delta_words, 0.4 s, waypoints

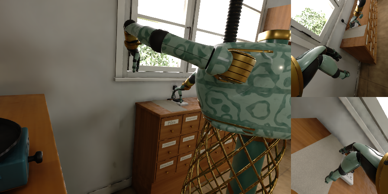R 244 265 1167, -7 99 12, -50 -14 85, 81, tips 13 -11 103, 17 86 105, 3 89 105. L -46 53 813, 0 100 -1, -12 -1 -99, 46, tips 13 -9 105, 17 -69 105, 3 -69 105. Camera 1088, 2 22 97, 100 -7 0

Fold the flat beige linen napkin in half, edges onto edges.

R left 12 down 25 away 9 tipnear 5 cw 1 tipright 3t500500501i500503498m500500500 L right 0 close 1t500500500i500500500m500499500
